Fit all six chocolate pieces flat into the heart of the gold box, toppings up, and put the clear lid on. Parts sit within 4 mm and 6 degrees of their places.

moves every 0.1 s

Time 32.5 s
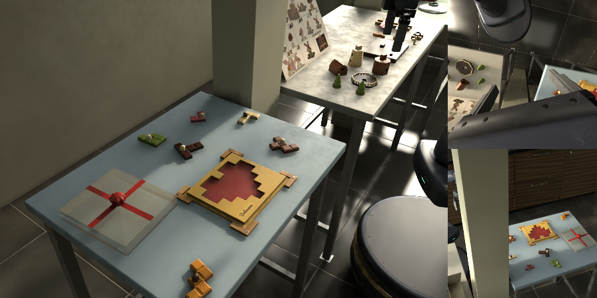C537 R611601504500600500486500401110e690571511

hold
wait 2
Re502495500
hold
R501500501e504490500
Re505488500
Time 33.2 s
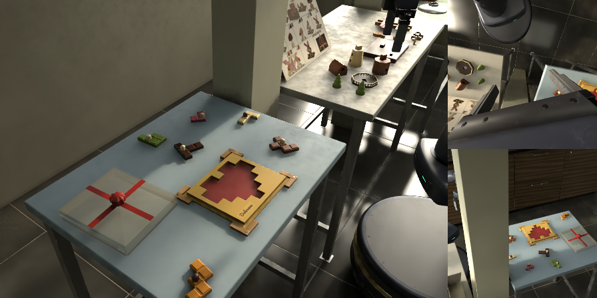C537 R611601504500600500486500401110e691569511

R500500501e505486500
Re504486500
Re505485500
Re505483500
Re505481500
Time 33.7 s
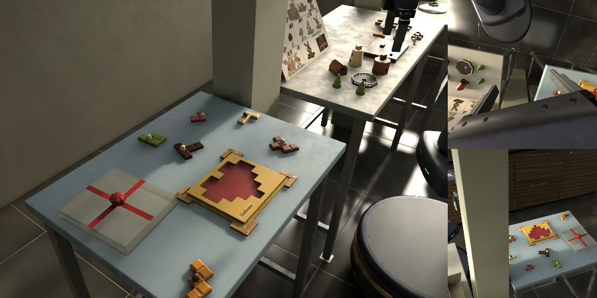C537 R610601504500600500486500401110e693560511

Re504480500
Re504480500
Re503480500
Re503480500
Re502480500
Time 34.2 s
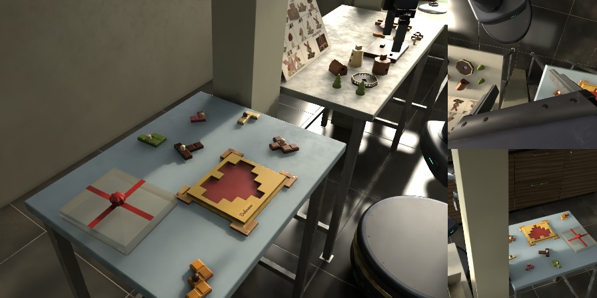C537 R610601504500600500486500401110e694549511

Re502480500
Re501480500
Re501480500
Re500480500
Re500480500
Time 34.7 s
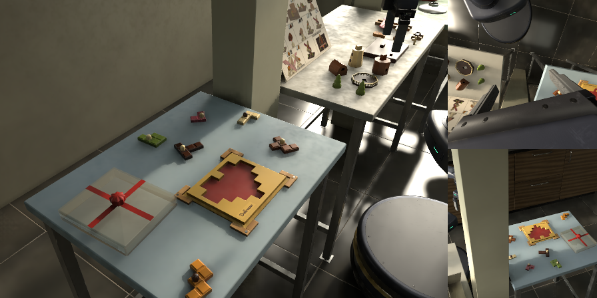C537 R611601504500600500486500401110e695538511

Re499480500
Re499480500
Re498480500
Re498480500
Re497480500
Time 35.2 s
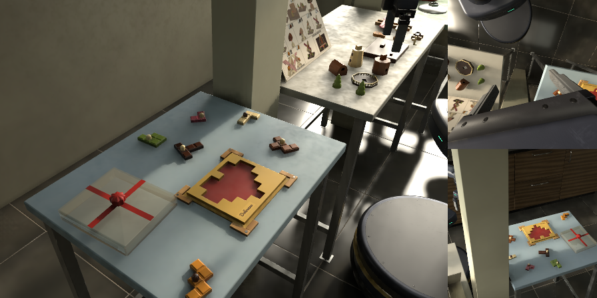C537 R610601504500600500486500401110e693528511

Re497481500
Re497485500
Re498488500
R501499500e499491500
hold
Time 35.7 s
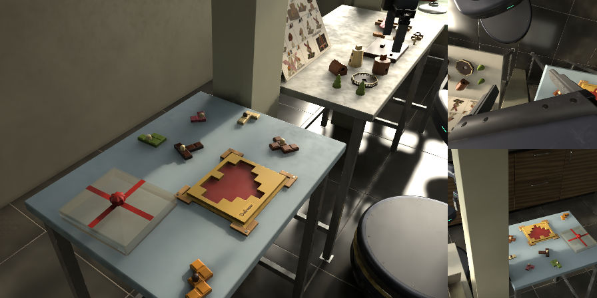C537 R611601504500600500486500401110e692520511

Re499496500
hold
hold
hold
hold
B500501500
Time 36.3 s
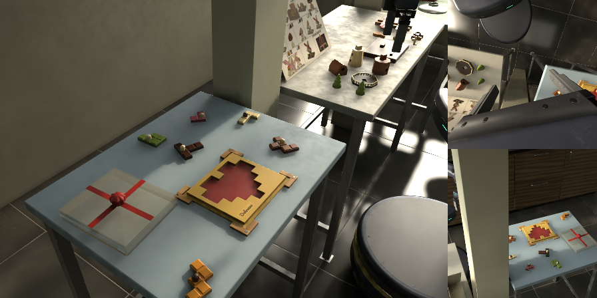C537 R611601503500600500486500401110e692519511

R500499501 B501505498
B503511495
B504518493
B506524491
B507530488
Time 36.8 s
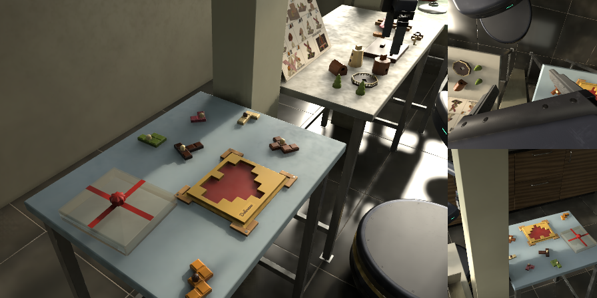C537 R608601499500600500484500401110e689519504

B508535486
B510540484
B511545482
B512550480
B514555478
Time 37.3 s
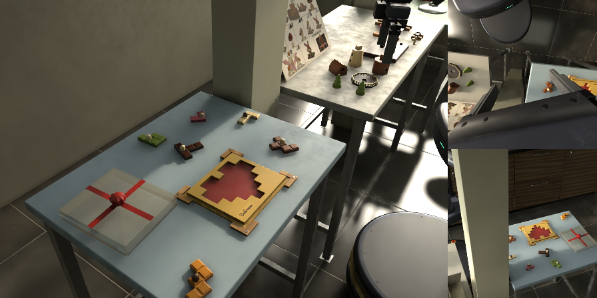C537 R600601486500600500479500402110e680519484

B515559477
B515563476
B516566474
B517566473
B518569473
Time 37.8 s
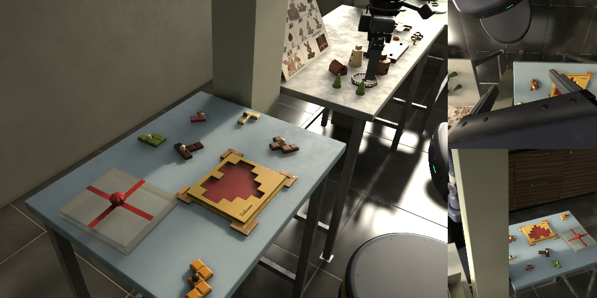C537 R584601464500600500470500405110e664519454

B518571472
B518572472
B518571472
B518571472
B518569472
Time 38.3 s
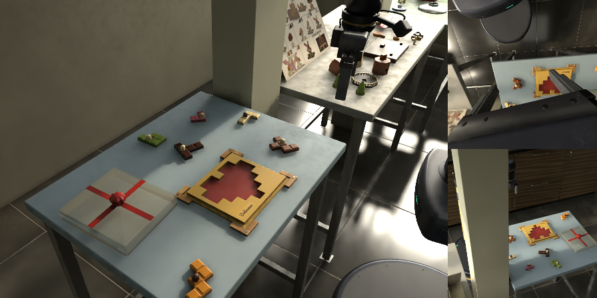C537 R562601439500600500459500409110e642519423

B517568473
B516565474
B516562475
B515560476
B514556478
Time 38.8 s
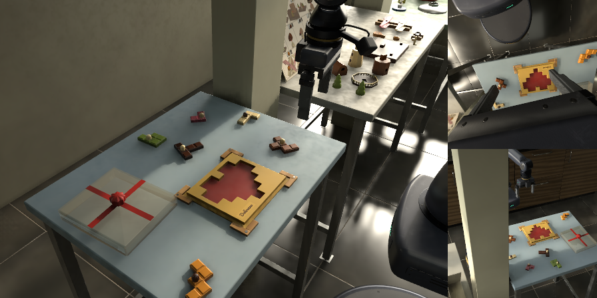C537 R542601420500600500450500413110e620519397

B513553479
B512548481
B510543483
B509538485
B508532487
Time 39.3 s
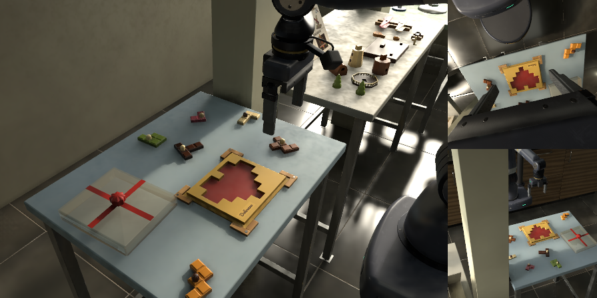C537 R527601409500600500445500417110e602519379

B507527489
B505520492
B503513495
B501508497
hold
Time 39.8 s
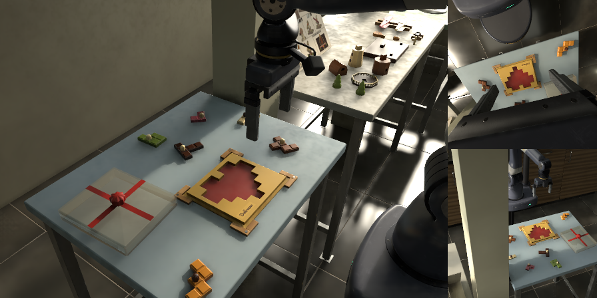C537 R519601404500600500442500418110e595519373

hold
hold
hold
hold
B503500500
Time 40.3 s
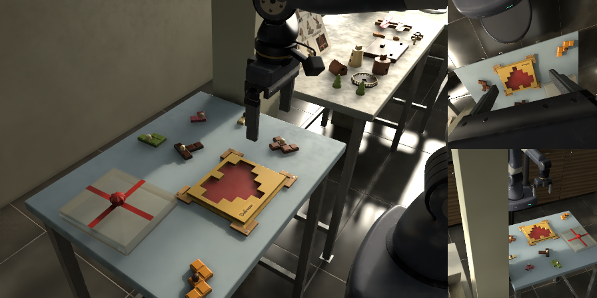C537 R520601404500600500442500418110e595519373

B515500500
B531500500
B544500500
B548500500
B545500500
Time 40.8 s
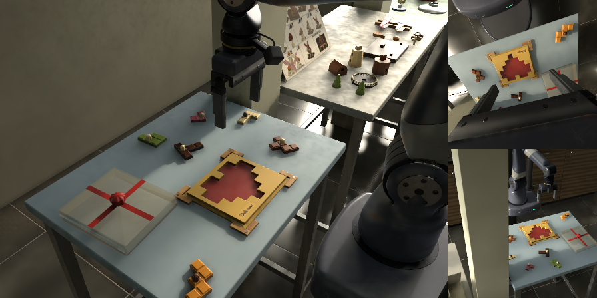C537 R503601415500600500442500418110e581519383

B533500500
B517500500
hold
hold
hold
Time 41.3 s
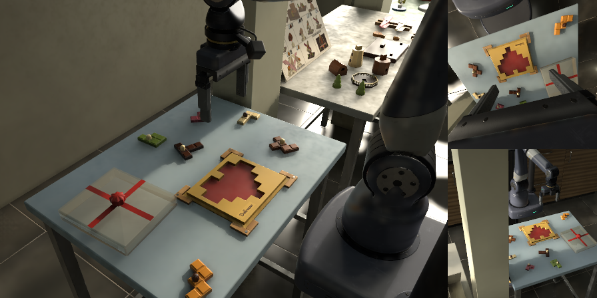C537 R499601419500600500442500418110e574519388

hold
R500502498500498500460
R500504494500496500460
R498506490500493500460
R497509487500490500460
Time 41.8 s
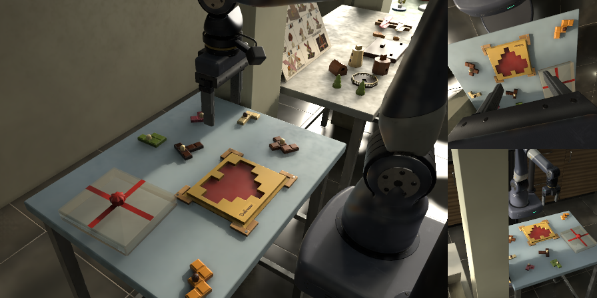C537 R498603416500600500449500414082e573519388

R495513482500486500460
R495516478500483500460
R494517477500483501465
R495518476499483500500
R495518477499482500500
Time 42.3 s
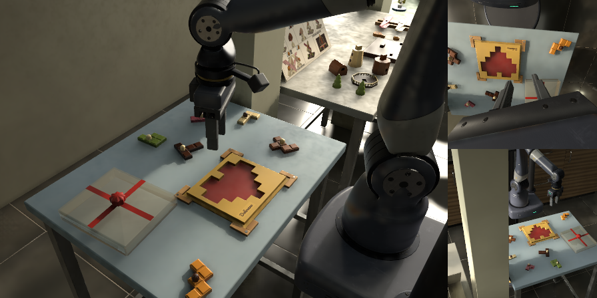C537 R495612403500600500478500402037e570519388

R495517477500482500500
R495516477500483501500
R495517477499483500500
R495518477499482500500
R495518477500482500500
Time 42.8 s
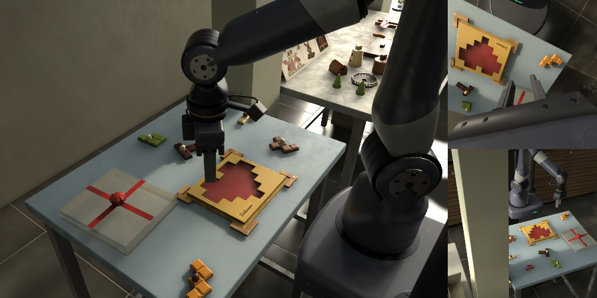C537 R491622391500600500512500401034e564520387

R495517477500483501500
R495517477499483501500
R494517477499482500500
R494517477500482500500
R494516477500483500500
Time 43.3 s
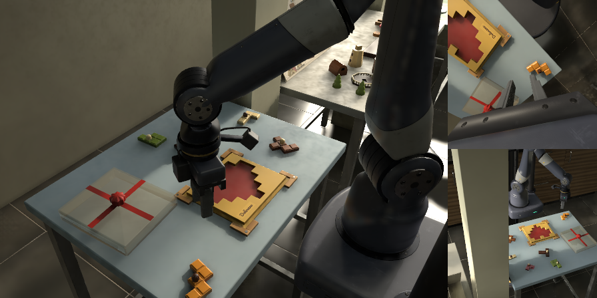C537 R489631379500600500541500409034e556521385

R495516477499483500500
R495517478499483500500
R495516479500484501500
R496513482500486501500
R498510486499489500500
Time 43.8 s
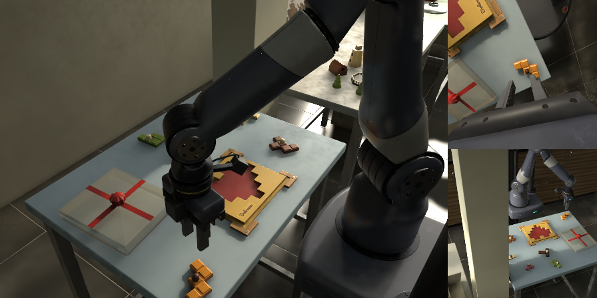C537 R485640366500600500568500427034e547524380

R499507491499493500500
R499504495500496500500
hold
hold
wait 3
R502499501
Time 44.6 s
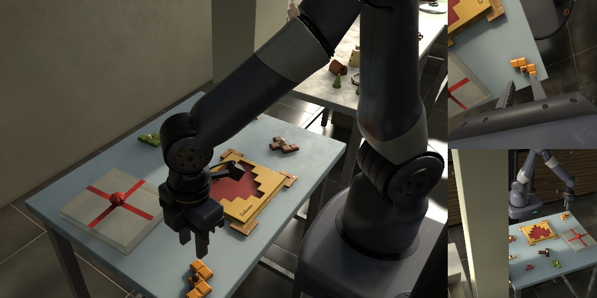C537 R485642364500600500572500430034e545525379

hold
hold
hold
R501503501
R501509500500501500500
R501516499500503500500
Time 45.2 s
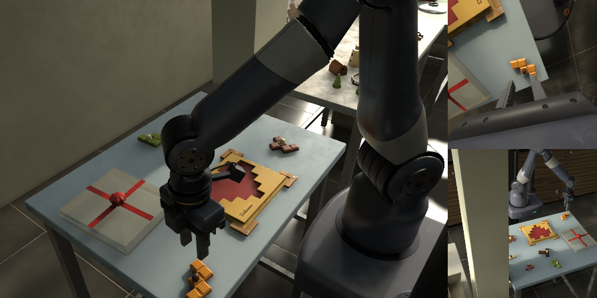C537 R485643364500600500571500430034e544525378

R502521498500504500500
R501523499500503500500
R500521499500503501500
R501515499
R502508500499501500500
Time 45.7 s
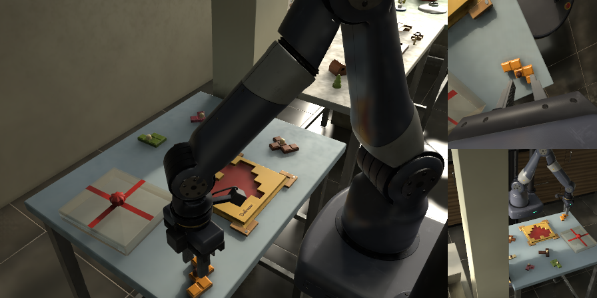C537 R485654363500600500567500426034e536529376

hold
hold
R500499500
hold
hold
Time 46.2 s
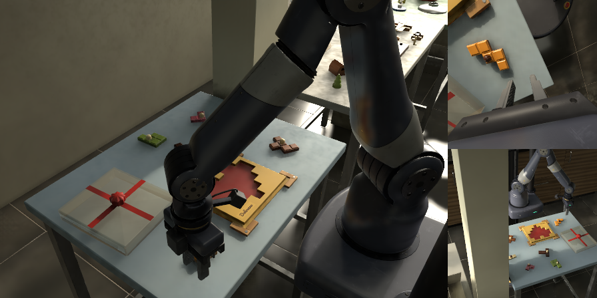C537 R485655363500600500567500425034e535529376

hold
R501500503
R502500506
R502501511500501500500
R501501515
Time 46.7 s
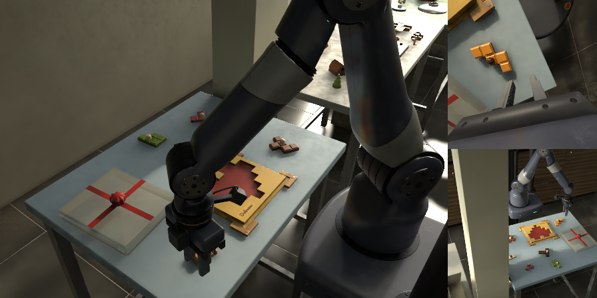C537 R486656365500600500566500425034e535529377

R501502518
R501502520
R502505519
R502509517501501500500
R501511511
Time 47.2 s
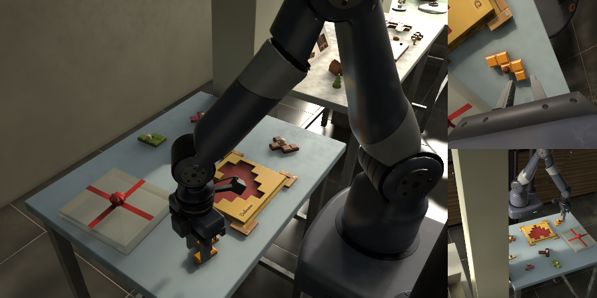C537 R486658375500600500566500425034e533530381

R501512504
R501508501
R501504501
R501502501
hold
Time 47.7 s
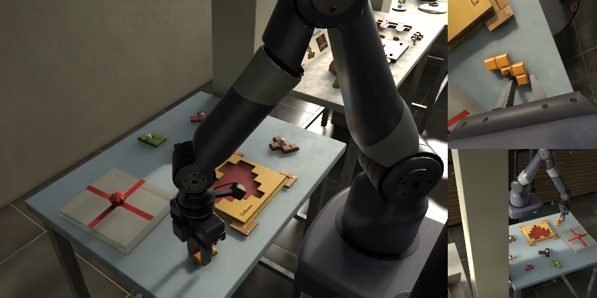C537 R486663376500600500565500424034e530532381

R500499500
hold
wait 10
R500499502
R499499503
R498499505
